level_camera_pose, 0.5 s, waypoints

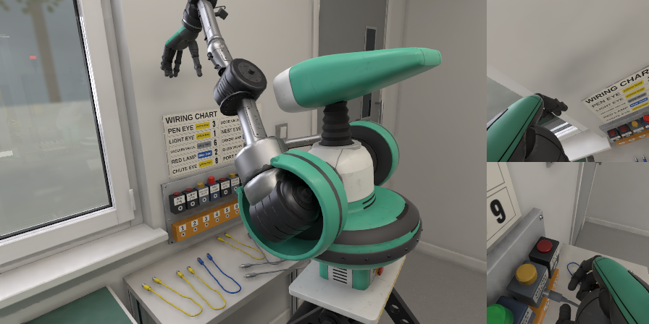R 93 448 1316, -42 87 25, 75 17 64, 12, tips 17 28 106, 17 66 108, 7 44 74, -10 40 66, -21 39 59. L -177 -24 982, -2 100 2, 79 3 -61, 96, tips 15 12 123, 21 -106 124, 4 -106 125, -13 -107 122, -28 -104 102. Base. Camera 666, -1 27 96, 100 5 0
R523612579458587525575517564012t500500500i500500500m500500500r500500500l500500500 L456494496498600502579503439096t500500500i500500500m500500500r500500500l500500500 B500500500

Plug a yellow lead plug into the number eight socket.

R501616548458586528570511571012t500501500m500500499
